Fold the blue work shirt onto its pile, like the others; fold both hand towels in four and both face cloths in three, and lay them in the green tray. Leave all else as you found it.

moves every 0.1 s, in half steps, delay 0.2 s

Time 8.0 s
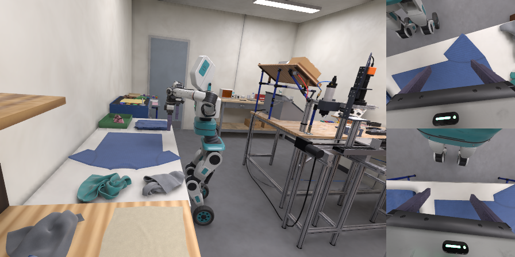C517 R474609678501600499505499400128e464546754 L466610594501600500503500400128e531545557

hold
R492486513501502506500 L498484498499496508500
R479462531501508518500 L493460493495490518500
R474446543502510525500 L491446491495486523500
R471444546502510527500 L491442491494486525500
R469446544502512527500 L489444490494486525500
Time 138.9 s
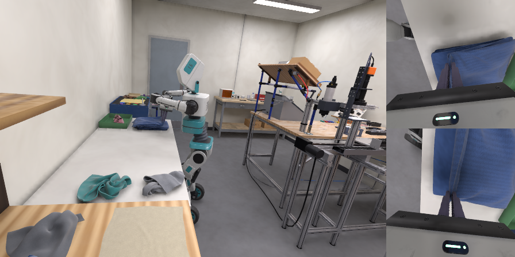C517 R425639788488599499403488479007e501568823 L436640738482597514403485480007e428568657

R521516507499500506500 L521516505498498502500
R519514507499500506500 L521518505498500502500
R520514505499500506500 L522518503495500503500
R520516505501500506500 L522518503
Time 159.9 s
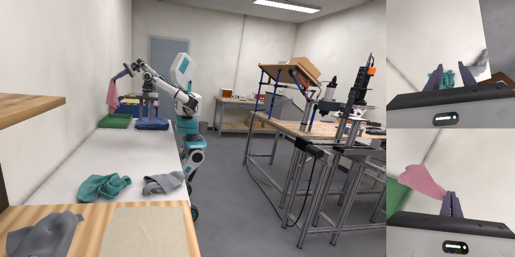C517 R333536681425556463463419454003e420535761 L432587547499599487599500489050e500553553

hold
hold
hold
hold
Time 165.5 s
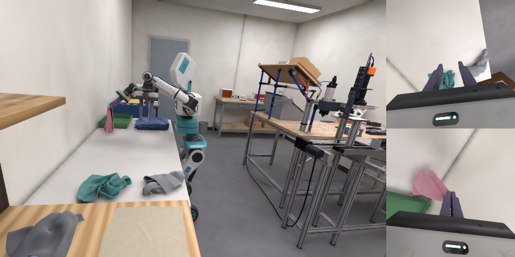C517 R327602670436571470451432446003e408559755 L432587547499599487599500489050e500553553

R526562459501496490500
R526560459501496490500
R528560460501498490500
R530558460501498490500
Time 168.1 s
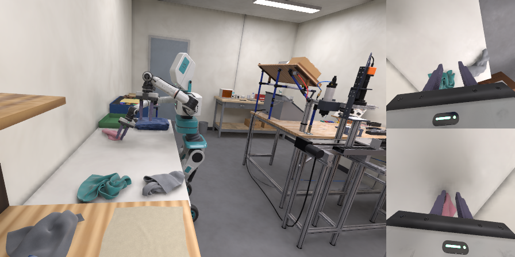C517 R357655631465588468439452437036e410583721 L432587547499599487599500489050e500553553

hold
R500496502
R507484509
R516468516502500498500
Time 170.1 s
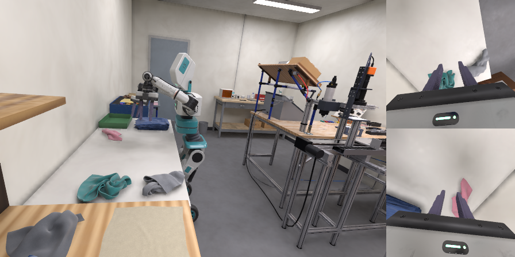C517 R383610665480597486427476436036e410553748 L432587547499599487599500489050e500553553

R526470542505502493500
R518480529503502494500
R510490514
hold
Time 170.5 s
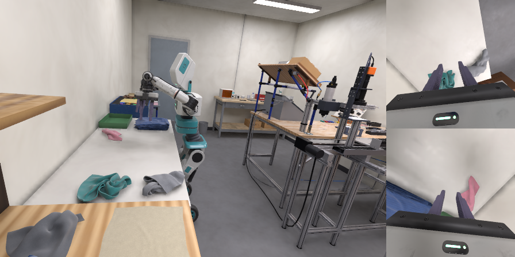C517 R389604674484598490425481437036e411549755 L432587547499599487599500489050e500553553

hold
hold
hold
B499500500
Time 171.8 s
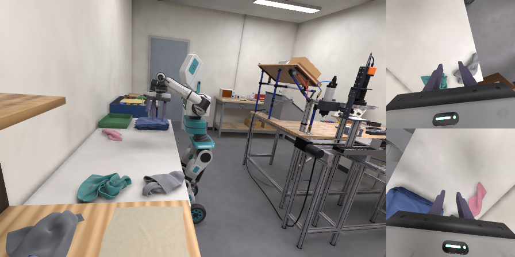C517 R410603678484598490424481437036e431549758 L452587550498599487599500489050e519553556

hold
hold
hold
L500502500500502500488
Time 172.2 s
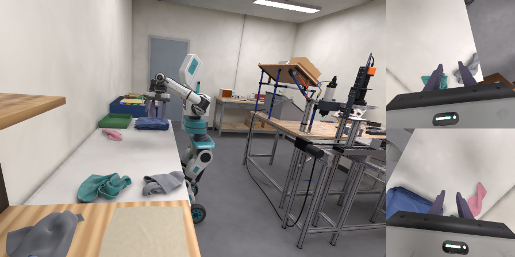C517 R408603678484598490424482437036e430549758 L451587550499599487599500489050e519553556

L500512500500508500500
L500524500498516502500
L500536498496522501500
L501544496496528501500
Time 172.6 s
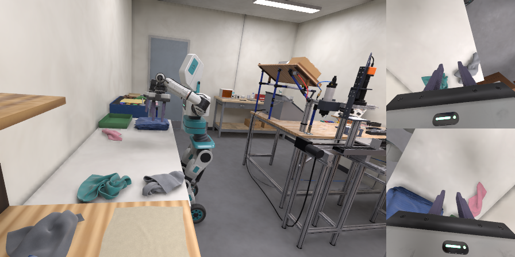C517 R408603678485598490424482437036e430549758 L451589550498599487599500485038e520555555

L501548496498530502500
L501548494498530502500
L503550494496530501500
L505554495496530501500
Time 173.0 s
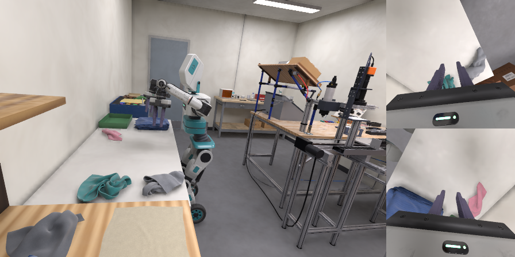C517 R408603678485598490424482437036e430549758 L451598549494599485593501464038e524563553

L505554493498530502500
L508556489498530500500
L517560482501528496500
L528564474503528492500
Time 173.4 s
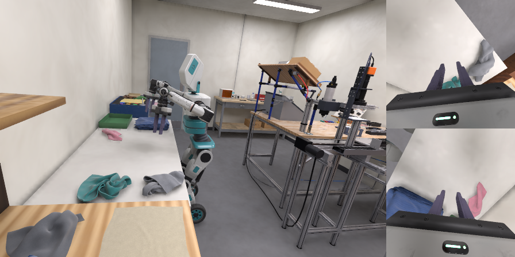C517 R408603678485598490424482437036e430549758 L452610547489598485582500443038e529573552

L537564465503526492500e534542505
L542560460503522492500e539536508
L548556459503522492500
L552554459503522492500
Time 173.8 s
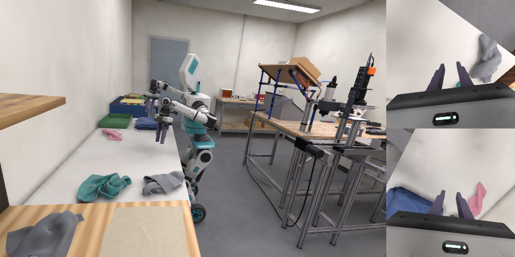C517 R408603678485598490424482437036e430549758 L459624541491599489569498427038e537583554

L556552462503524492500
L560548464505524493500e538520514
L563544467505524495500e540518516
L567542469505524495500e536524517
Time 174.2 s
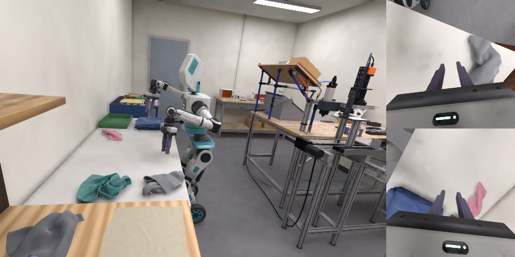C517 R408603678485598490424482437036e430549758 L471636532495600493554497416038e545589557

L571538472505522493500e538514518
L572534476505520493500e534504515
L559524482505516495500
L540516490503512496500
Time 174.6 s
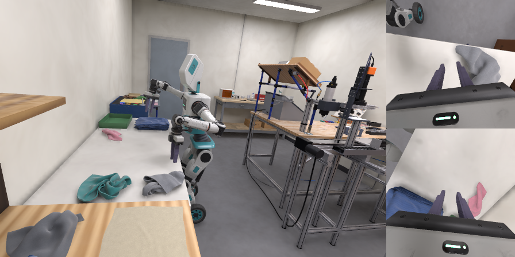C517 R408603678485598490424482437036e430549758 L487645525499600499539499408038e554593561

L519508495
hold
hold
hold
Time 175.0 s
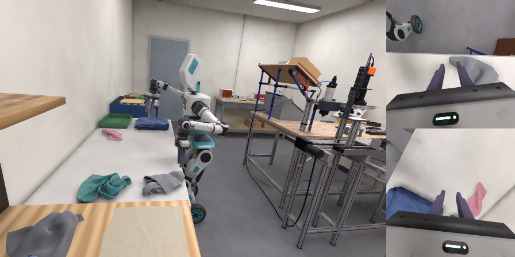C517 R408603678485598490424482437036e430549758 L494648523501600500532500405038e556593562

hold
L500512500
L500528498
L501540496
L501544496
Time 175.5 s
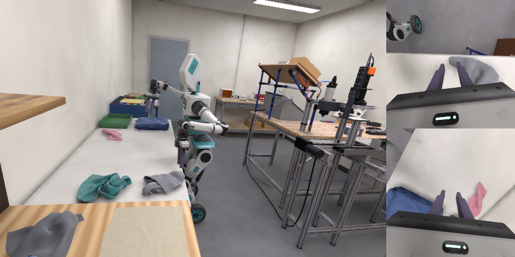C517 R408603678485598490424482437036e430549758 L494651523501600500532500405038e557593562

L498538498
L498526500
L500512500
L502504500
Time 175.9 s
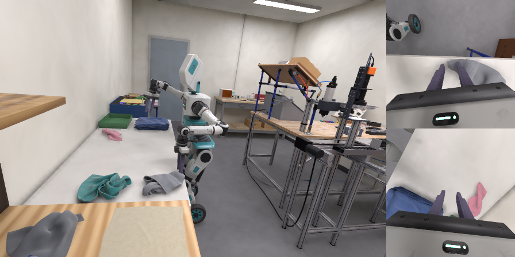C517 R408603678484598490424482437036e430549758 L494659522501600500532500405038e557593562

hold
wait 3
L500502500
L500504500
L500506500
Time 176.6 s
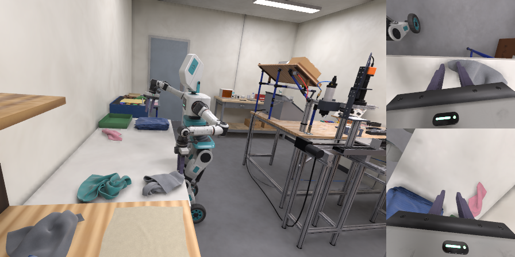C517 R408603678485598490424482437036e430549758 L494660523501600500532500405038e557593563

L500506500
hold
hold
L500506500
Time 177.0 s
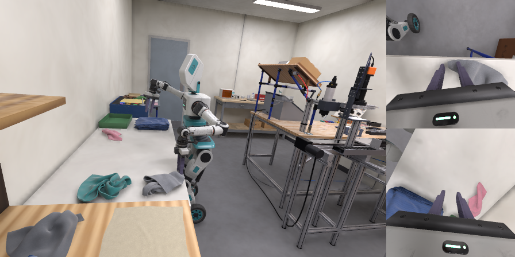C517 R408603678484598490424482437036e430549758 L494660522501600500532500405038e557593563

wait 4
L500506500502502500462
hold
L500506500502500500500
hold
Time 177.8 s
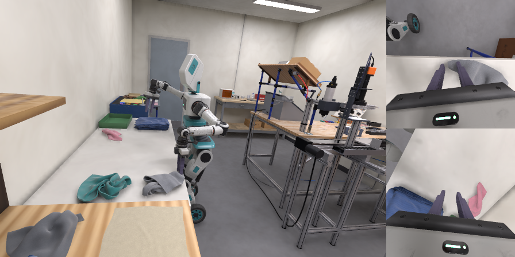C517 R409603678484598490424482437036e430549758 L494660522501600500531500405038e557593562

hold
hold
hold
L502506502
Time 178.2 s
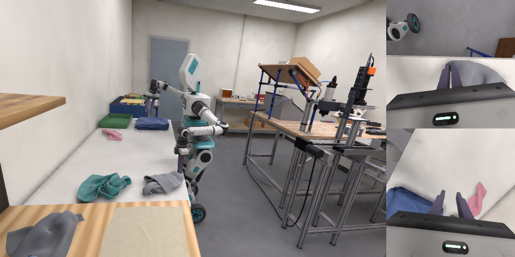C517 R408603678484598490424482437036e430549758 L494660522501600500532500405006e557593562

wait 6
L502508502
hold
L502506502
hold
hold
R501500510 L491492509
R503500523 L477478517
R505500535 L462462525
R506500541 L455454530
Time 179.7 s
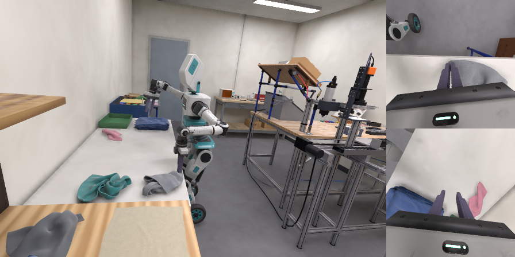C517 R409603680484598490424482437036e430549761 L491658524501600501532500405005e556592562

R506498541 L453452534
R506498539 L452456536
R504498539 L452460539502502502500
R502498539 L451464543501504504500
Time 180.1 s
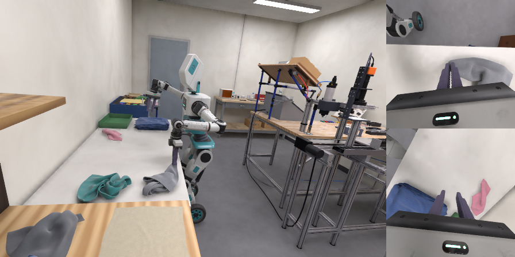C517 R410603689484598490424481437036e432550769 L481648531501600500532500405005e550589558

R503498535 L451466545499504504500e473492490
R503498533 L451468547499504504500
R503498533 L451470547501506504500
R503496535 L453472548501506504500
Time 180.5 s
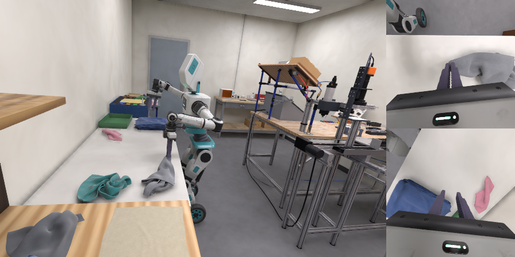C517 R411603697484598490424482437036e434551777 L470640541498600500529500404005e544586556

R501496533 L452472550499504506500
R502496531 L452472552499504506500
R503496533 L454472552501504504500
R503496533 L456472554501504504500
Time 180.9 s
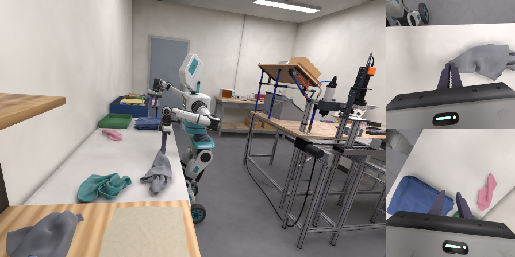C517 R411602705484598490424482437036e437552783 L459634552495600499526501403005e537580554

R503498533 L459472557499504506500
R504498531 L459472557499504506500
R506496531498500500500 L459472559501504504500
R506496531 L461472559499504504500
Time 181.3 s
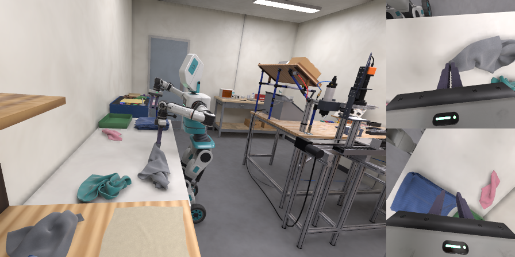C517 R412601712484598490424482437036e440554789 L450628564492600499523501403005e528574552

R504498531498498500500 L463472559499504506500
R504498531496498497500 L463474559499504506500
R506498531 L465474560499504504500e454462508
R506498529498500500500e523502526 L465474562499504504500
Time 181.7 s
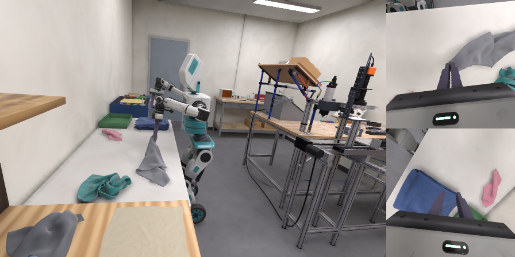C517 R413600719485598487425480437036e444556796 L441622577488599498521501402005e519568553

R506496527498500500500 L467474562501504504500
R506496527498500500500 L469474562501504506500
R504496529498500500500 L470474564499504506500
R506496531498500500500 L470476564499504504500
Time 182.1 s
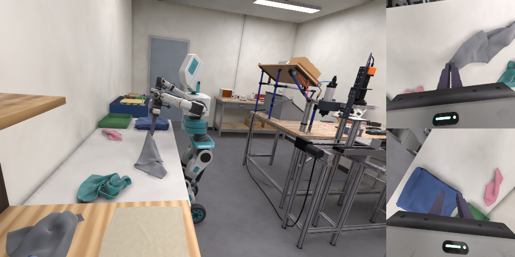C517 R414599725485598486425480437036e449557802 L434616591485599498518501402005e508560555

R506496529496500499500 L472476567499504504500e456464522
R506498527 L476476567501504506500e460464525
R506496529498500498500 L480474568501504506500e462468525
R504496529496500497500 L480474568503502505500e464470525
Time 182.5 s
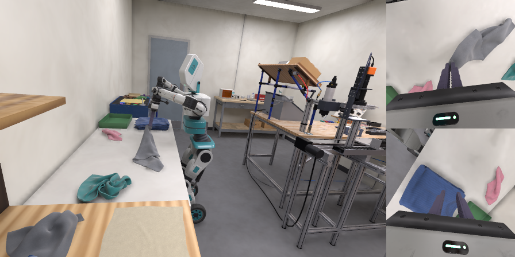C517 R415599731486598483425478438036e454560807 L428611606482598497516500401005e498552560

R504498529496500497500 L480476568505502505500
R506498529496500497500 L482478570505502505500
R504498527496500497500 L483478572505502507500
R504498527496500497500 L483478572505500507500
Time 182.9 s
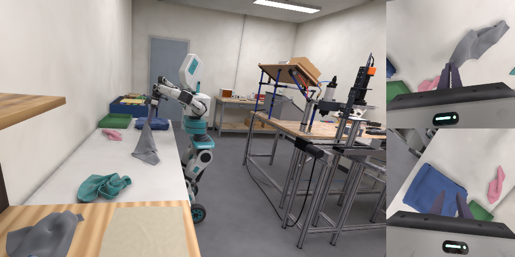C517 R416598738487597481425478438036e459562811 L423605621478598500515503401005e489546566

R504498525496500497500 L484478570505500505500e469474534
R504498525496500497500 L486480571505502505500e470474536
R504498527496498497500 L486478571507502507500e472476536
R504498525496498497500 L488478569e474478537
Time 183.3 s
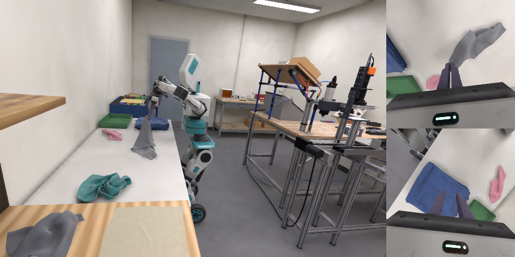C517 R417598744489597477424477439036e463564815 L420601637474597503514507401005e481540574

R503500519496500499500 L492484555505502505500e479484531
R502500512 L494490540
L497494518
R500500502500500498500
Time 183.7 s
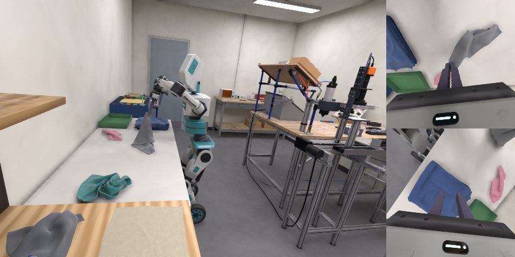C517 R418597748490596475424476439036e467566817 L418597649471596506513511401005e477536581

L500500500
hold
hold
hold
